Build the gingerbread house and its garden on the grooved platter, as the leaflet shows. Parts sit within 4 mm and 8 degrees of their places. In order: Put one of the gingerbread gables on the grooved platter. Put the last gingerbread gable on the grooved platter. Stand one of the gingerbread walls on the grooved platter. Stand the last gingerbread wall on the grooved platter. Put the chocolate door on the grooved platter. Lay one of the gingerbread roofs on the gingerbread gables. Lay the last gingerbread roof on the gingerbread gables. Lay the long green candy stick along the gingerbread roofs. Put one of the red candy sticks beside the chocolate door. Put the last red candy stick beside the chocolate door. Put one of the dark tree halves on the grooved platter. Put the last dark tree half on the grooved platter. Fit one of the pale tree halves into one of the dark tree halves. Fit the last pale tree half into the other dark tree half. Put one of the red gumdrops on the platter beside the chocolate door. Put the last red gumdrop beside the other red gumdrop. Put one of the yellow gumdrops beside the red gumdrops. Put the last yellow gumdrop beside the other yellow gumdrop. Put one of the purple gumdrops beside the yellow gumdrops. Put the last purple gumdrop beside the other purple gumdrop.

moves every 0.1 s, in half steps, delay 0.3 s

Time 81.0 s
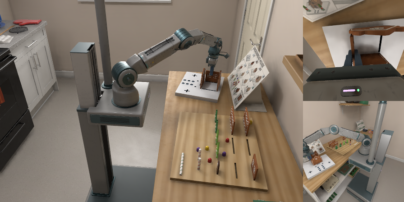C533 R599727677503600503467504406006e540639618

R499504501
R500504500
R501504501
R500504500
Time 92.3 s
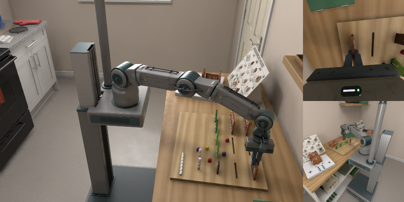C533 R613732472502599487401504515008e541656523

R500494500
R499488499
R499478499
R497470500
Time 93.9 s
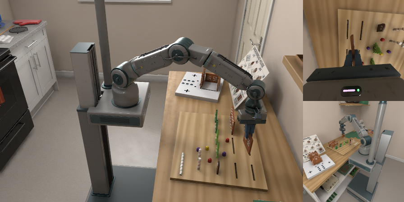C533 R605706490504599487400504497006e531620534

R482474582501480501500
R486484586500480500500
R486490589500480500500
R486496592500480500500
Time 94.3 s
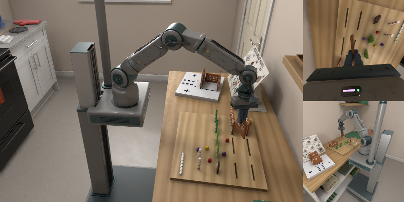C533 R601697506506599488401504484006e524607541

R488498590501480501500
R489498592501480501500
R493500593500478500500
R495500595500478500500e490486527
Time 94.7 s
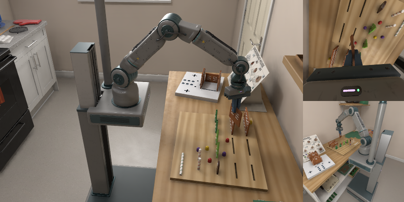C533 R597695524508599488405504470006e519599549

R493502593500480500500
R492502592500480500500
R491500593501478501500
R493498596501478501500
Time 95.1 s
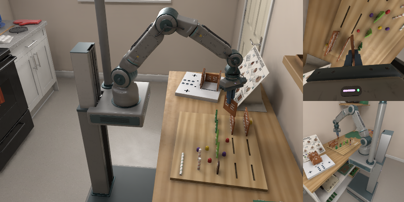C533 R596695543509599490411504456006e516594556

R493496593500480500500
R492496595500480500500
R491496596500480500500
R492500595500478500500
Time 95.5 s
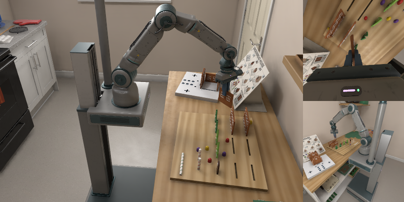C533 R594695563510599492418504442006e514592562

R492500595500478500500
R491498593500480500500
R489498592500480500500
R491500590501478501500e507504521
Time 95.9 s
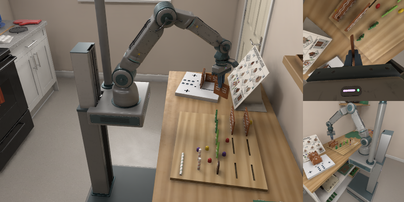C533 R592695582512599493428503431006e514591569

R491500590501478501500
R491500593500480500500
R489498595501480499500
R489498595501478499500
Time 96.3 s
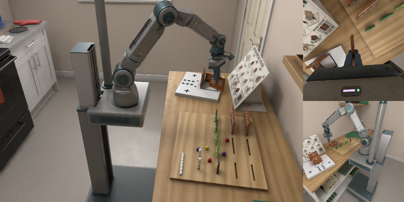C533 R590695602512599495439503421006e514591575

R491502590500478500500
R493506590500480500500
R499510591500482500500
R505516588500484500500e532532536
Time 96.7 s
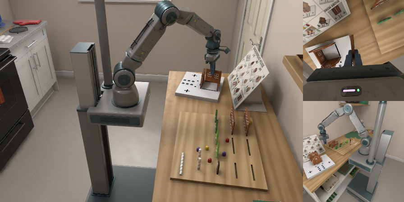C533 R587695621513599497452504412006e516593582

R515526584500486500500
R522536574501490499500
R519552554501492499500
R512562533
